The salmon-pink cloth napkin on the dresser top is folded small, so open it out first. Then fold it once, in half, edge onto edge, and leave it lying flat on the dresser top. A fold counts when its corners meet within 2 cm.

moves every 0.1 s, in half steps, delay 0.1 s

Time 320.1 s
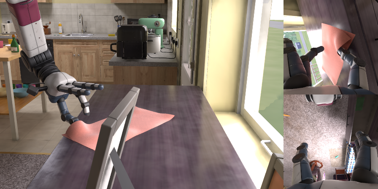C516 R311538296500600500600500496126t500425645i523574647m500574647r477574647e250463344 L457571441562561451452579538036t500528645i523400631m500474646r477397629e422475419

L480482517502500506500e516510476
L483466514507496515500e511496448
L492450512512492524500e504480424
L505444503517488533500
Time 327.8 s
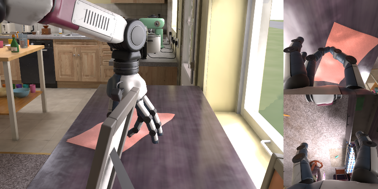C516 R311538296500600500600500496126t500425645i523574647m500574647r477574647e250463344 L489572423501600500403501526000t500505644i523423645m500493646r477422645e433494370

L503470578500462494500e518518537
L501476591502458493500e521524543
L499482595504454492500t500492496i500506502m500513494r500506502e522530544
L500486597505452490500t500499499i500505502m500503499r500505502e522536547
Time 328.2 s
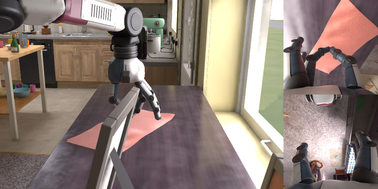C516 R311538296500600500600500496126t500425645i523574647m500574647r477574647e250463344 L490566440505600502400505498000t500505644i523423645m500493646r477422645e436497377

L499494598504452489500i500496499r500497499e520538551
L496502598504452486500t500499499i500489495r500490495e519544550
L495508596504450486500i500488494r500488494e517550551
L493512595504450483500i500490495r500490495e516562550
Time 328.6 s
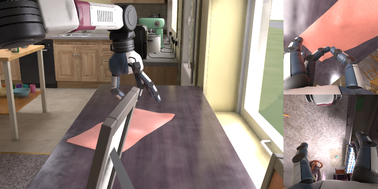C516 R311538296500600500600500496126t500425645i523574647m500574647r477574647e250463344 L489565460511599507408513464000t500507644i523419644m500492646r477420644e441505387

L494514583503456485500i500493496r500493496e512568545
L496512569504464486500r500495497e511598543
L499510548504474489500t500498499i500498498m500503499e505614543
L500508537502482493500e497594539
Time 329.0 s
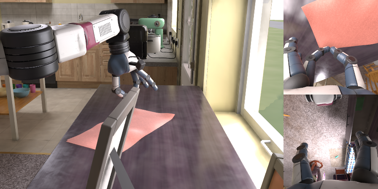C516 R311538296500600500600500496126t500425645i523574647m500574647r477574647e250463344 L488568476517598513424522438000t500507644i523411639m500492646r477411639e444521398

L499504524502490496500e496542527
Lm500503498e499510511
L498498501i500499500
hold
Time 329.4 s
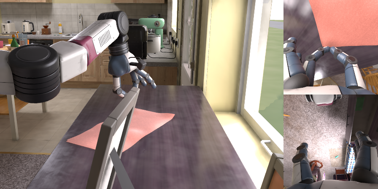C516 R311538296500600500600500496126t500425645i523574647m500574647r477574647e250463344 L488569480519597515429524434000t500507644i523410638m500492646r477410638e443534403

hold
L501506502
L501514504
L501522507
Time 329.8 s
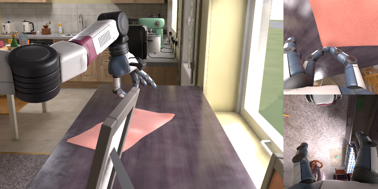C516 R311538296500600500600500496126t500425645i523574647m500574647r477574647e250463344 L489569480519597515429524434000t500506644i523409638m500492646r477410638e443533403

L502526509
L502524509499500498500
L501518507
L501514504
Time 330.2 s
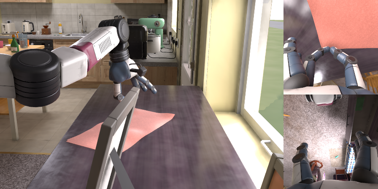C516 R311538296500600500600500496126t500425645i523574647m500574647r477574647e250463344 L489574482519597514429524434000t500506644i523409638m500492646r477410638e443536404

L503512503
L501506502
hold
hold
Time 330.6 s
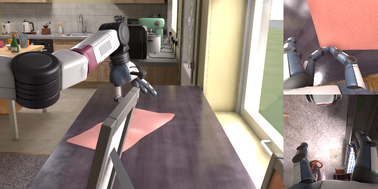C516 R311538296500600500600500496126t500425645i523574647m500574647r477574647e250463344 L489576483519597514429524434000t500506644i523409638m500492646r477410638e442537405

L500502500
L500506500
L500508500
L500508500
L500510500
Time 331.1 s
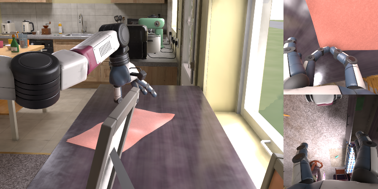C516 R311538296500600500600500496126t500425645i523574647m500574647r477574647e250463344 L489577483519597514429524434000t500506644i523409638m500492646r477410638e443537405

L500510500
L500510500t500498499m500504499
L500500500t500493497m500512495
Lt500488494i500503502m500520490r500502501
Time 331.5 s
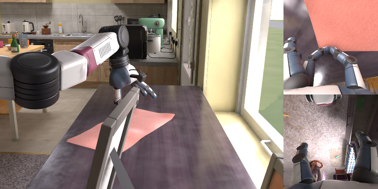C516 R311538296500600500600500496126t500425645i523574647m500574647r477574647e250463344 L489578483520597515429524434000t500506644i523409638m500492646r477410638e443537404

L501500502t500487494i500505503m500522489r500506504
Li500506504r500507504
Lt500487494i500506503r500507504
Li500505503r500506503
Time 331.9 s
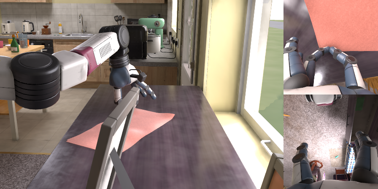C516 R311538296500600500600500496126t500425645i523574647m500574647r477574647e250463344 L489578483519597514429524434000t500505644i523413641m500493646r477414641e443538405

Lt500487494i500504502m500522489r500505502
L500502500i500504502r500504502
hold
L503502503m500522488
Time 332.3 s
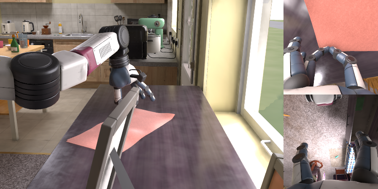C516 R311538296500600500600500496126t500425645i523574647m500574647r477574647e250463344 L489578483519597514429524434000t500504644i523419644m500493646r477421645e443538405

L505502503i500502501
L504502505
L505502506
L505502506i500501500
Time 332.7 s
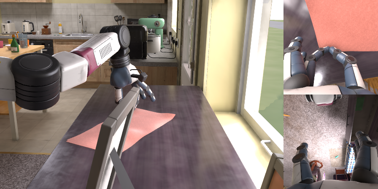C516 R311538296500600500600500496126t500425645i523574647m500574647r477574647e250463344 L490578483519597514429524434000t500504644i523421645m500493646r477422645e442538406

L505500506
L504500505i500501500
L504502505
hold
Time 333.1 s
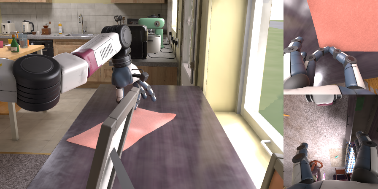C516 R311538296500600500600500496126t500425645i523574647m500574647r477574647e250463344 L491578484519597514429524434000t500504644i523422645m500493646r477422645e442540408

hold
hold
L500494500t500490495i500498499m500519490r500499499
L501486502t500508501i500490495m500500498r500491495
L501476502t500527503i500483491m500473501r500486492
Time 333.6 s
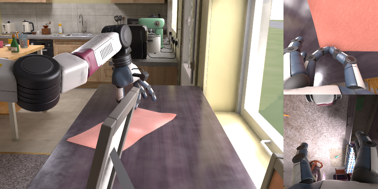C516 R311538296500600500600500496126t500425645i523574647m500574647r477574647e250463344 L491577485519597514429524434000t500505644i523422645m500493646r477422645e442540409

L498468501t500539502i500484491m500460501r500481489
L487458503498500501500i500487491m500463501r500484489
L475450508498500504500t500526498i500492494r500489492
L459448514495500507500i500493494r500494495
